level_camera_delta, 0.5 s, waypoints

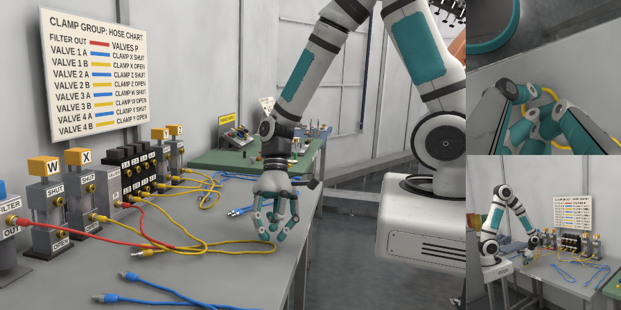R 96 356 754, -5 89 -44, -100 -6 1, 23, tips 0 -16 146, -20 7 93, 16 21 147, -9 13 146, 12 4 124. Base. Camera 393, 0 22 98, 100 -1 0

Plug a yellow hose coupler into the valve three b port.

R501514498500500500499t500500500i500500501m500500500r500500500l500500500 B500500500
